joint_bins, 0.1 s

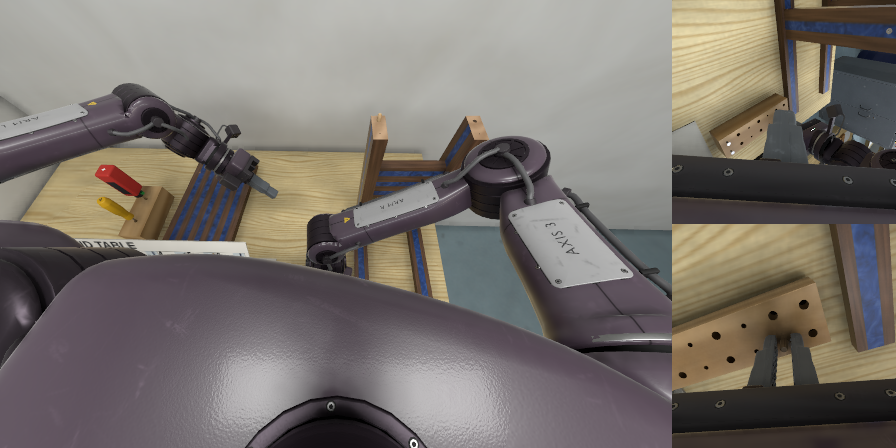R joints 79 -9 -121 101 -63 -17 19, 237 68 61, 0 0 -100, 1 -100 0, 13. L joints 110 88 -125 114 -54 35 -59, 380 256 247, 0 -71 -71, 0 -71 71, 0. Torso joints 759. Base. Camera 114 19 728, 42 11 -90, 25 -97 0

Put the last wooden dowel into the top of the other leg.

128 128 128 128 128 128 128 0 128 128 128 128 128 128 128 0 128 128 128 128
